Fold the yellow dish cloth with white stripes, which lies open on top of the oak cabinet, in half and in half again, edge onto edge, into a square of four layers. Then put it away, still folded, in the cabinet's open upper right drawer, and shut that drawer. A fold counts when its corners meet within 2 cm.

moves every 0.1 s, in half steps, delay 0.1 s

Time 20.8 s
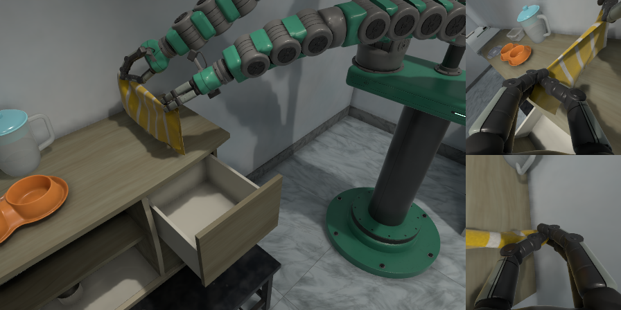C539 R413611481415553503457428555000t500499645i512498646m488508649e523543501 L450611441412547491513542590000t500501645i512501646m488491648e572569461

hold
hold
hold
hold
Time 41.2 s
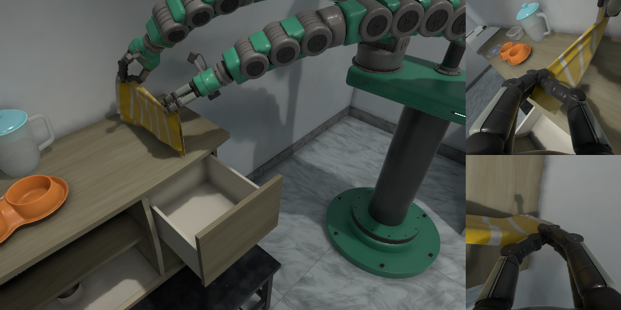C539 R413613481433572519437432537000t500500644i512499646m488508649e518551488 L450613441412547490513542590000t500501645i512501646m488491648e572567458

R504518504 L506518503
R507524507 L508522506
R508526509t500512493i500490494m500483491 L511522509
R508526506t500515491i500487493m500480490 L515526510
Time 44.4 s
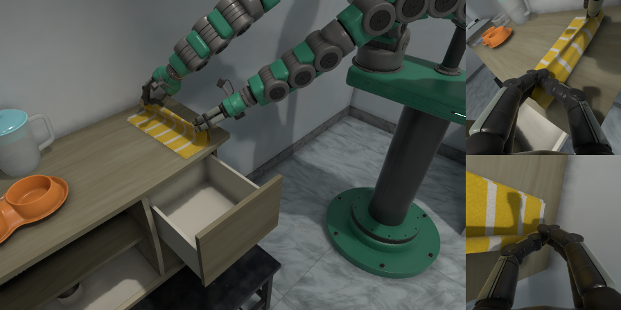C539 R423638491433572519437432537000t500500644i512498646m488508649e521555497 L466638455412547490513542590000t500501645i512501646m488491648e577566465

R514520517487500515500 L514520512
R521528519485500517500t500514492i500489494m500482491 L518526513
R523530519485500517500t500517489i500486492m500478489e525532562 L518526513
R521526516483500516500t500520487i500483490m500476487e524534563 L517524512t500485491i500511494m500517492
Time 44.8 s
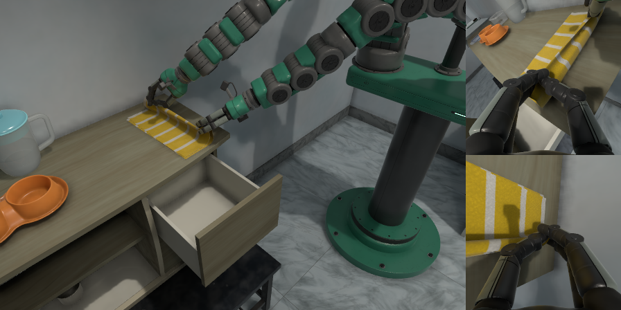C539 R427641494426566514445429544000t500500644i512499646m488508649e525559505 L469642458412547491513542590000t500501645i512501646m488491648e578568467

R518526516483500516500t500522485i500481489m500474486e515532563 L514520512t500487493i500509495m500515493
R514520515484500518500t500524483i500480488m500472484e502526561 L510516507
R510514507484498518500e497520555 L504512504i500510495
R505508506487498512500e496514537 L501506501t500485492i500511494m500516493
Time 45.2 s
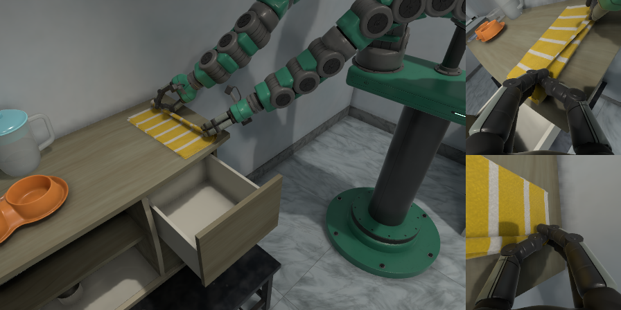C539 R430646497417556506455428553000t500501644i512497645m488508649e529566518 L471646460412547490513542590000t500501645i512501646m488491648e578569469

Re497506517 Lt500487493i500510495m500515493
R498500504499500501500t500521486i500484490m500475486 L500498500
Rt500516491i500488494m500479490
Rt500510495i500492496m500484493 L501500499
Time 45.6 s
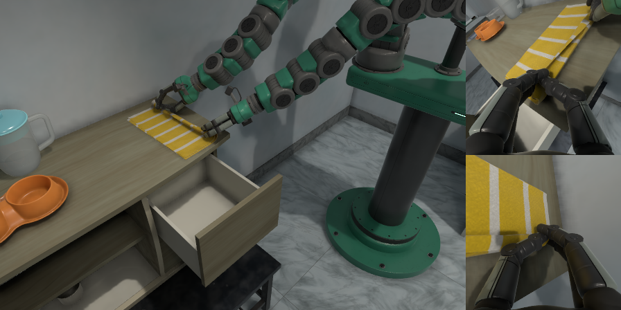C539 R431646497415553503457428555000t500501644i512497645m488508649e528568523 L472647460412547490513542590000t500501645i512501646m488491648e578570469

hold
R501500501492506500500 L501500501492504500500
R503500503479514501500 L505502506482510498500
R504500504470518501500 L508504506475514496500
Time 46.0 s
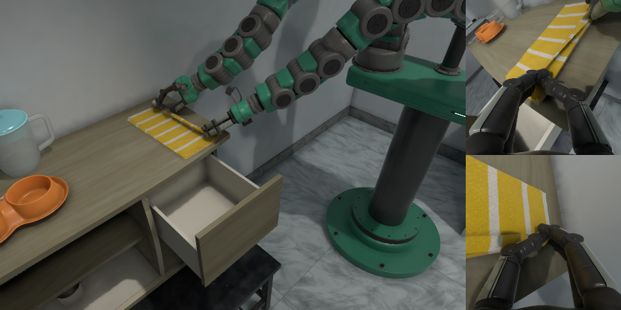C539 R431646497415553503459431560000t500500644i512499646m488508649e529568523 L472647461412547490515546588000t500501645i512501646m488491648e578570469

R505500506467520500500 L510504507472514496500
R504500507469520502500 L508504509472514496500
R503500506470520501500e494494508 L508504509475514496500
R503500503477512499500e494492505 L507504504483510497500
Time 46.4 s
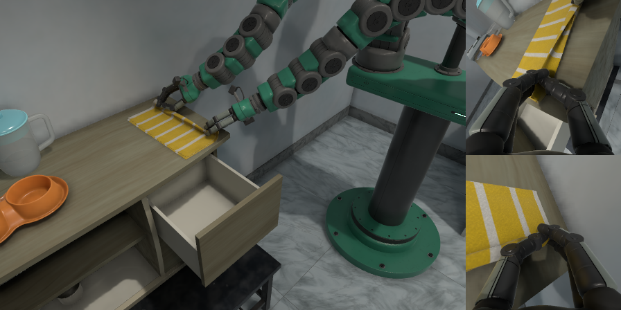C539 R432646499415553503471447580000t500500644i512499646m488508649e529568525 L474647462412547490525562575000t500501645i512501646m488491648e579569471

Re498496504
L501502501499502499500
R500500500500500500500
hold
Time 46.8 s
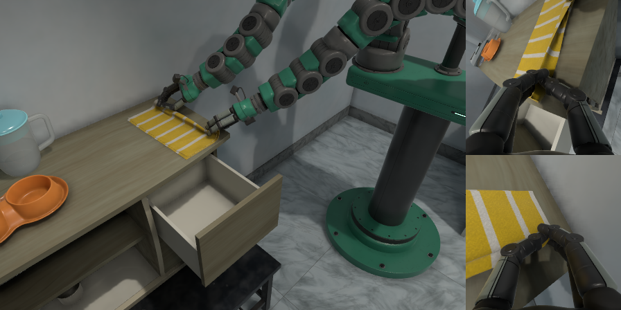C539 R432646499415553503473453584000t500500644i512499646m488508649e528567526 L474648463413547491528565570000t500501645i512501646m488491648e579569471

hold
Rt500506496i500495496m500488493 Lt500492495i500505497m500511495
Rt500493500i500508500m500499497 Lt500505499i500493499m500500497
Rt500482501i500518500m500510497 Lt500517500i500482500m500490498
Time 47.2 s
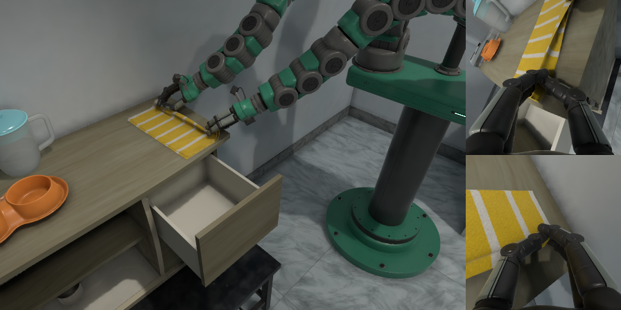C539 R432646499415553503473453584000t500500644i512500646m488509649e528567526 L474648463413548491528565570000t500501645i512500646m488491648e579569471

Rt500480502m500513498 Lt500519501i500485500m500487499
Rt500476503i500518502m500514499 Lt500521502i500482502m500487500
Rt500488501i500510501m500507500 Lt500513501m500493500
Rt500493501 L501504501500500500500t500512502m500498501
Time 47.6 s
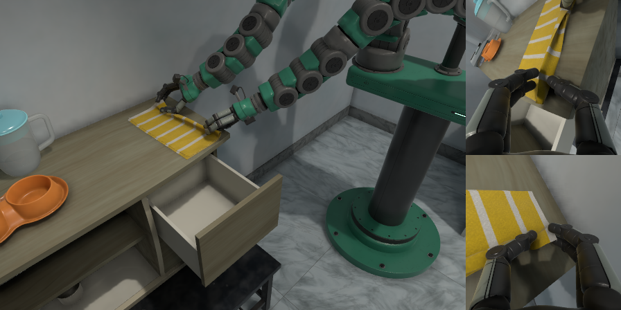C539 R432646499415553503473453584023t500479645i512517646m488521646e528567526 L474647463412547491528565570017t500515644i512483646m488479646e579569471

L501506501t500512502
Lt500512503m500501500
Lt500513503
hold
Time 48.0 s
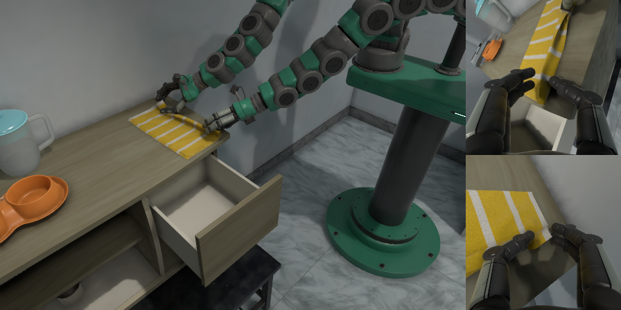C539 R432646499415553503473453584027t500477645i512521647m488522646e528567526 L474647462412547490527566570022t500518643i512479647m488479647e579569471

Lt500514504
R499500499 Lt500514504
R500492500 L504504504t500515504
R503484503e496480504 L507498507t500515504
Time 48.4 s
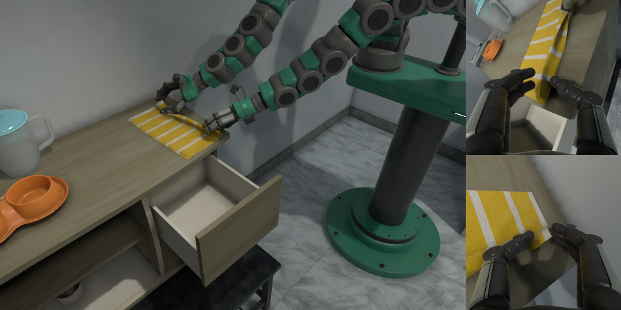C539 R432646499415553503473453584027t500477645i512521647m488522646e528567526 L474647462412547490527566570023t500520644i512479647m488479646e579569471

R507482507t500500501e494474511 L514498515
R515486513t500502500e497476520 L521502522
R519488518500500500500t500503499i500499500e499474523 L526500525
R519484523t500502499i500501500e503476527 L528494526t500508501
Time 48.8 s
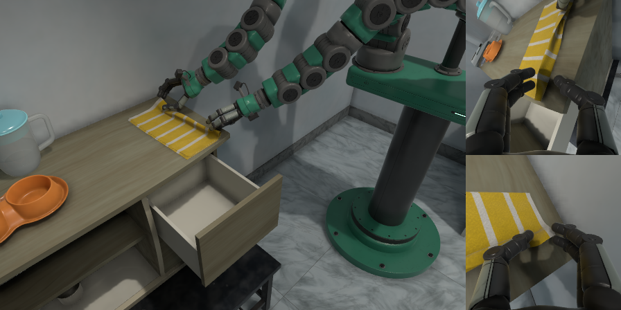C539 R435643501415553503474453584028t500476646i512521647m488522646e528562529 L478645466412547491527565570029t500526646i512479647m488479646e581566473

R521478519e509476530 L526484525t500506501
R518470516i500501500 L519472520t500503501
R510476513 L510472510t500496500
Lt500491498
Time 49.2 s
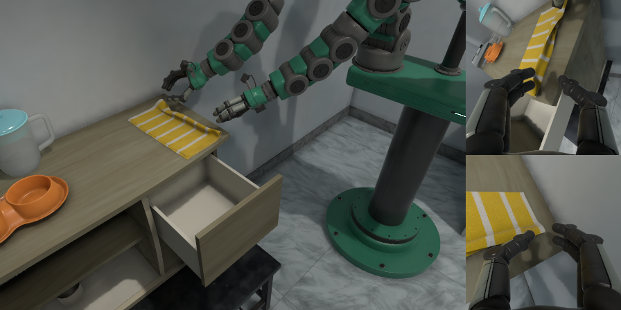C539 R439637505415553503474453584027t500478645i512521647m488522646e529557535 L483641470412547491528566570036t500532648i512479647m488479646e585561478

Lt500491498
L500500500
hold
R500498497
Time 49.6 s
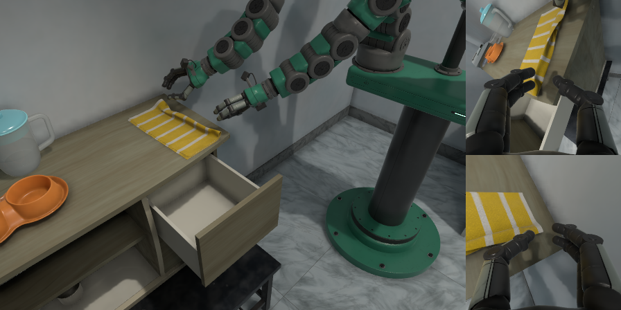C539 R439637505415553503474453584027t500478645i512521647m488522646e529556536 L483640470412547491528565570026t500523646i512479647m488479646e585559478

R497496494499498501500
R492492491497496503500
R486488485497494503500
R482486478496492504500e493490493
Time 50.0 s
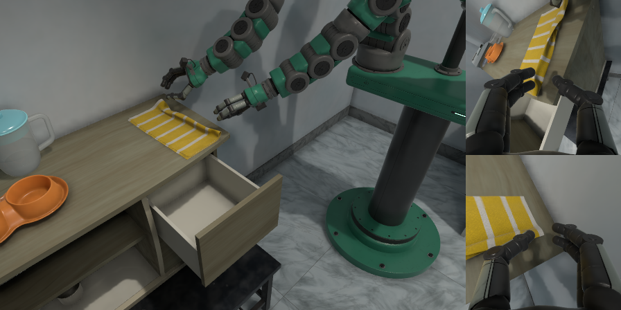C539 R437636504415552501473454584027t500478645i512521647m488522646e529556536 L483640470412547491528565570026t500523646i512479647m488479646e585559478

R478482471493488504500
R475480468494486503500
R474476464494482503500e490488493
R477476458494480503500e487486493
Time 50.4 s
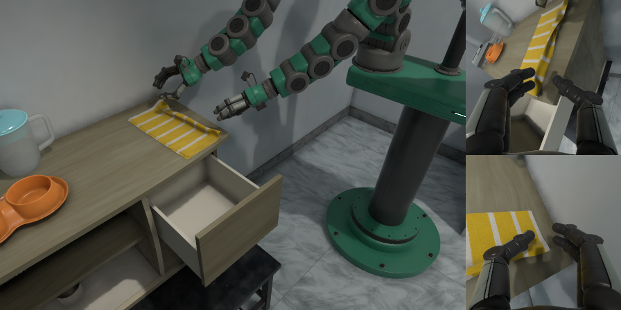C539 R432631497414550491466456583027t500478645i512521647m488522646e528554534 L483640470412547491528565570026t500523646i512479647m488479646e585559478

R482480454494478500500e487488493
R485486449496474498500e488488490
R490490449497474494500e486488488
R494496453502474490500e488486487
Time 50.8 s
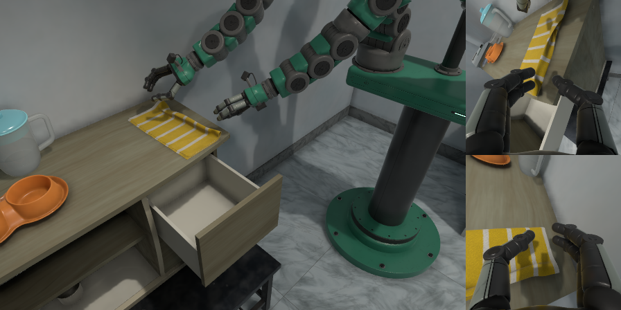C539 R428628486417550475452459578027t500478645i512521647m488522646e525551531 L483640470412547490528565570026t500523646i512479647m488479646e585559478

R501502455505474487500e486486483
R510514463509474483500e488486481
R513522476515478478500
R513528490519484477500
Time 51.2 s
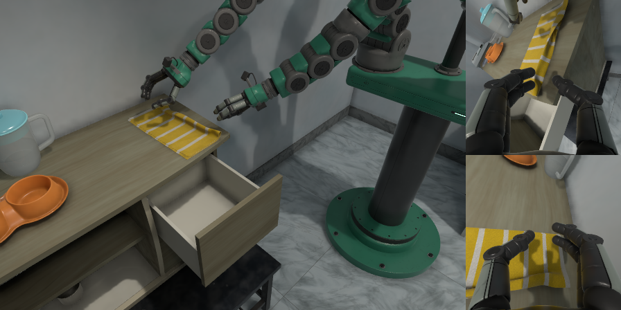C539 R430630477429560464435462565027t500478645i512521647m488522646e522548526 L483640470412547490528565570026t500523646i512479647m488479646e585559478

R510528505521488475500
R500522517523496475500e484494468
R487508524519504477500
R480502522515510478500
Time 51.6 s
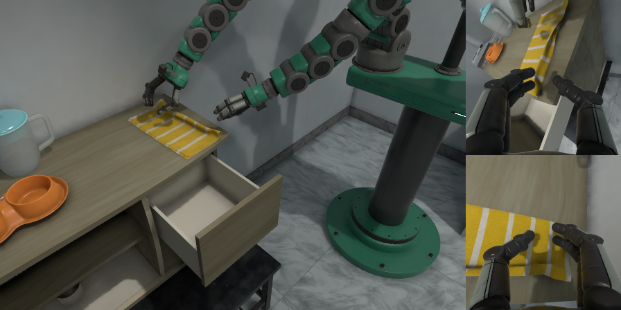C539 R431635478443577470424465555027t500478645i512521647m488522646e519546520 L483640470412547490528565570026t500523646i512479647m488479646e585559478

R478496515512512481500
R484492504510512482500
R490488498508512482500
R495488491508512482500e481506465
